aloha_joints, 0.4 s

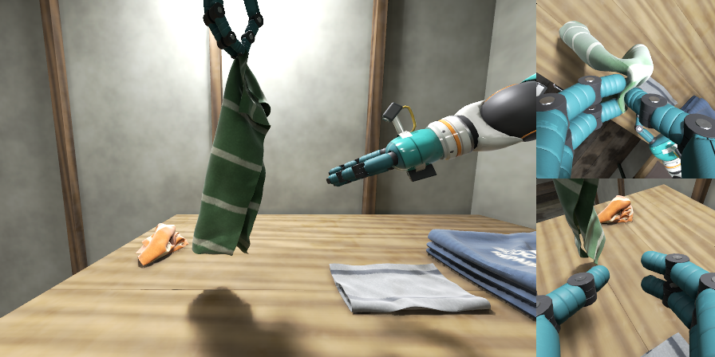R joints 110 77 -118 106 30 19 156, 539 -134 1074, 44 81 -39, 88 -48 0, 26, tips 0 -22 146, 12 21 147, -12 21 147. L joints 121 40 -61 64 -85 103 4, 534 48 1303, 33 -12 -93, 59 -75 30, 0, tips 0 8 143, 12 -8 145, -12 -8 145. Torso joints 486. Base. Head 0 6. Camera 200 0 1107, 99 0 -10, 0 -100 0
[2.115, 0.698, -1.068, 1.115, -1.477, 1.792, 0.068, 0.00, 0.000, 0.008, 0.143, 0.012, -0.008, 0.145, -0.012, -0.008, 0.145, 1.920, 1.339, -2.063, 1.847, 0.527, 0.338, 2.723, 0.21, 0.000, -0.022, 0.146, 0.012, 0.021, 0.147, -0.012, 0.021, 0.147, 0.486, 0.000, 0.000, 0.000, -0.001, 0.103]

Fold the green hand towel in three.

[2.116, 0.693, -1.075, 1.104, -1.475, 1.788, 0.238, 0.00, 0.000, -0.004, 0.138, 0.012, 0.001, 0.141, -0.012, 0.001, 0.141, 1.898, 1.363, -2.022, 1.883, 0.553, 0.311, 2.700, 0.21, 0.000, -0.023, 0.146, 0.012, 0.021, 0.146, -0.012, 0.021, 0.147, 0.486, 0.000, 0.000, 0.000, -0.001, 0.105]
